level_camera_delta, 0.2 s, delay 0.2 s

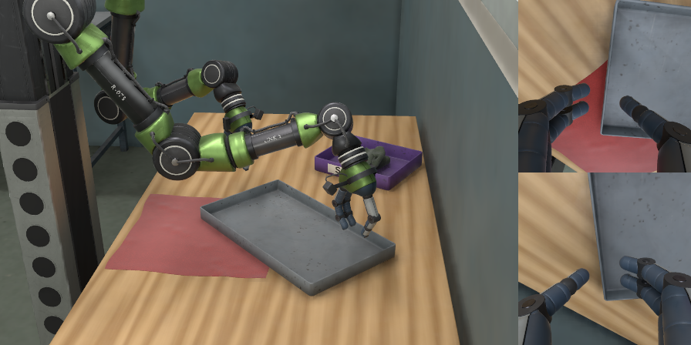R 188 755 1313, 1 100 1, -59 0 81, 34, tips 0 -26 145, 12 25 146, -12 25 146. L -75 753 1667, 0 100 0, 60 0 -80, 34, tips 0 26 145, 12 -25 147, -12 -25 147. Base. Camera 877, -1 43 90, 100 3 0

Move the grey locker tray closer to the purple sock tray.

R499506499499498501501t500499500i500500500m500500500 L499505499500500500500t500500500i500500500m500500500 B500500500
